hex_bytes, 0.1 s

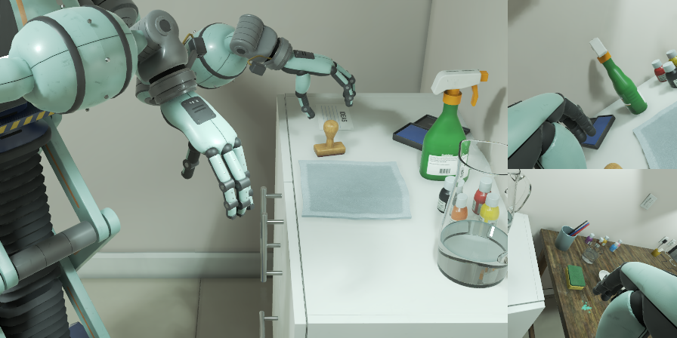R -52 548 855, 0 100 0, 71 0 -70, 96, tips 15 -12 123, 21 106 124, 4 106 125, -13 107 122. L 153 656 1325, 34 94 2, -94 34 -6, 64, tips 15 -8 124, 21 -86 125, 4 -87 125, -12 -87 122. Camera 765, 0 52 85, 100 0 0

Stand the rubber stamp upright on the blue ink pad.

8008008008008008000008008008008008008008008008008008008007F882F88780080080071E8017ED80080080F800800800800800800800
